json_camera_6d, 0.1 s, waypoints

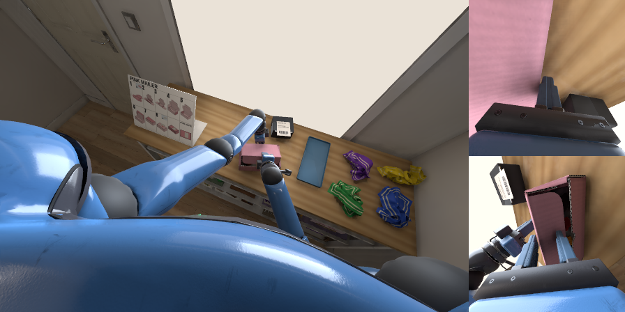R 147 13 847, 4 -29 96, -4 95 29, 37. L 154 -72 969, 23 47 86, 6 -88 47, 0. Camera 874, 0 -47 -88
{"right": {"position": [0.147, 0.013, 0.847], "rotation": [0.999, 0.049, -0.022, -0.040, 0.955, 0.294], "gripper": 0.037}, "left": {"position": [0.154, -0.072, 0.969], "rotation": [-0.972, 0.054, 0.229, 0.061, -0.883, 0.465], "gripper": 0.000}}

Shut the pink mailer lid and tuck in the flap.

{"right": {"position": [0.148, 0.010, 0.847], "rotation": [0.998, 0.056, -0.026, -0.046, 0.956, 0.288], "gripper": 0.037}, "left": {"position": [0.154, -0.072, 0.969], "rotation": [-0.971, 0.059, 0.231, 0.056, -0.885, 0.463], "gripper": 0.000}}
